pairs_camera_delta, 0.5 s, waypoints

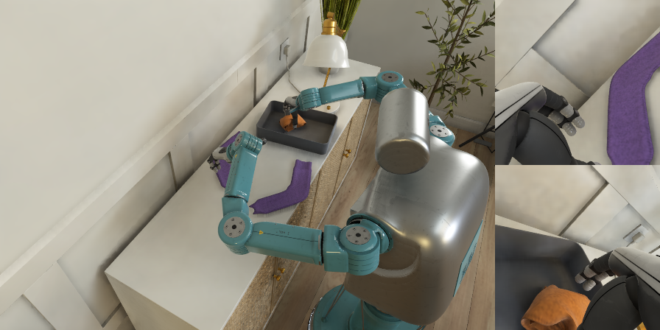R 179 -199 1596, -4 61 79, -28 -77 58, 87, tips 15 -4 124, 21 98 126, 4 98 126. L -79 22 1337, -1 69 72, 83 41 -38, 47, tips 15 -16 124, 21 -78 125, 4 -78 125. Base. Camera 1063, 0 -70 -72

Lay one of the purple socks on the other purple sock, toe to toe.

R: position x=-34 y=-13 z=-60 rotation rx=+2.6 ry=+2.2 rz=+2.7 grip=-1 thumb thumb_x=+0 thumb_y=+1 thumb_z=+0 index index_x=+0 index_y=-1 index_z=+0 middle middle_x=+0 middle_y=+0 middle_z=+0 | L: position x=+0 y=+0 z=+0 grip=+1 thumb thumb_x=+0 thumb_y=+0 thumb_z=+0 index index_x=+0 index_y=+0 index_z=+0 middle middle_x=+0 middle_y=+0 middle_z=+0 | base forward=+0 left=+0 turn_left=+0.0
